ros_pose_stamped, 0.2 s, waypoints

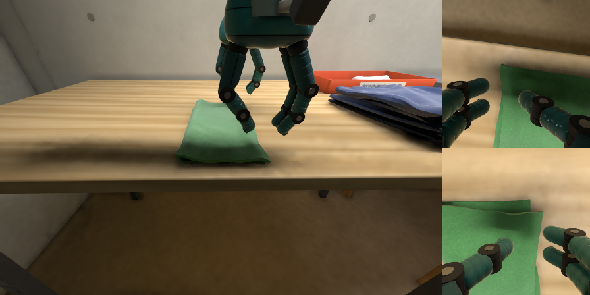R 625 -37 63, 6 3 -100, 2 -100 -3, 28, tips 0 -11 146, 12 34 146, -12 34 147. L 400 -49 64, 1 0 -100, -9 100 -1, 28, tips 0 11 145, 12 -34 147, -12 -34 147. Base. Head 0 32. Camera 188 0 154, 85 0 -53, 0 -100 0
right_pose: {position: {x: 0.6253, y: -0.0370, z: 0.0635}, orientation: {x: -0.999, y: -0.009, z: -0.029, w: 0.015}}
right_gripper: {position: 0.0282}
right_thumb: {thumb_x: 0.0000, thumb_y: -0.0114, thumb_z: 0.1457}
right_index: {index_x: 0.0115, index_y: 0.0341, index_z: 0.1465}
right_middle: {middle_x: -0.0115, middle_y: 0.0339, middle_z: 0.1467}
left_pose: {position: {x: 0.4004, y: -0.0485, z: 0.0638}, orientation: {x: -0.047, y: 0.999, z: -0.003, w: 0.003}}
left_gripper: {position: 0.0281}
left_thumb: {thumb_x: 0.0000, thumb_y: 0.0111, thumb_z: 0.1453}
left_index: {index_x: 0.0115, index_y: -0.0341, index_z: 0.1467}
left_middle: {middle_x: -0.0115, middle_y: -0.0341, middle_z: 0.1467}
base: {forward: 0.0000, left: 0.0000, turn_left: 0.000}
head: {pan: 0.001, tilt: 0.559}

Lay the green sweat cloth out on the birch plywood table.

right_pose: {position: {x: 0.6259, y: -0.0370, z: 0.0681}, orientation: {x: -0.999, y: -0.009, z: -0.029, w: 0.015}}
right_gripper: {position: 0.0281}
right_thumb: {thumb_x: 0.0000, thumb_y: -0.0112, thumb_z: 0.1457}
right_index: {index_x: 0.0115, index_y: 0.0343, index_z: 0.1462}
right_middle: {middle_x: -0.0115, middle_y: 0.0342, middle_z: 0.1467}
left_pose: {position: {x: 0.4017, y: -0.0485, z: 0.0684}, orientation: {x: -0.047, y: 0.999, z: -0.002, w: 0.003}}
left_gripper: {position: 0.0284}
left_thumb: {thumb_x: 0.0000, thumb_y: 0.0112, thumb_z: 0.1453}
left_index: {index_x: 0.0115, index_y: -0.0344, index_z: 0.1468}
left_middle: {middle_x: -0.0115, middle_y: -0.0345, middle_z: 0.1467}
